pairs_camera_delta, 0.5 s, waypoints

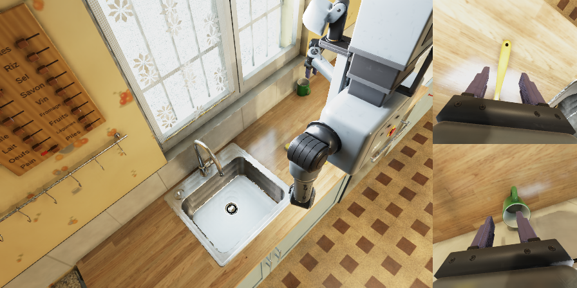R 597 -440 1709, 14 59 79, -85 48 -21, 46. L 542 41 1447, 15 60 78, -52 72 -46, 62. Base. Camera 1325, -15 -60 -78

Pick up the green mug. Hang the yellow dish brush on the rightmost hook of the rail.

R: position x=+3 y=+13 z=+60 rotation rx=+5.5 ry=-5.8 rz=-1.8 | L: position x=+6 y=+15 z=+28 rotation rx=+0.0 ry=+0.3 rz=+0.4 | base forward=+0 left=+0 turn_left=+0.0
